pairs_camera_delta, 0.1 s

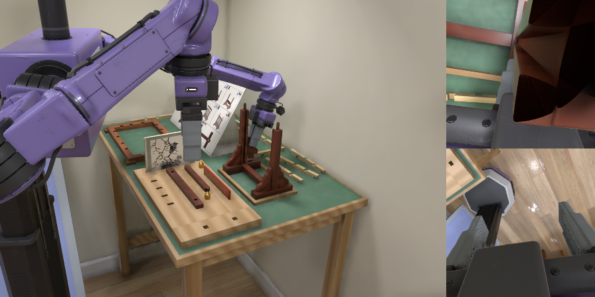R -57 -14 699, -3 90 43, 13 43 -90, 94. L 102 -23 1402, -33 91 25, -47 -39 80, 11. Base. Camera 653, 3 -90 -43

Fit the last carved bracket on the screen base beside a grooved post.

R: position x=+0 y=+0 z=+0 | L: position x=-1 y=+3 z=-1 rotation rx=+0.0 ry=+0.0 rz=-0.1 grip=-11 | base forward=+0 left=+0 turn_left=+0.0
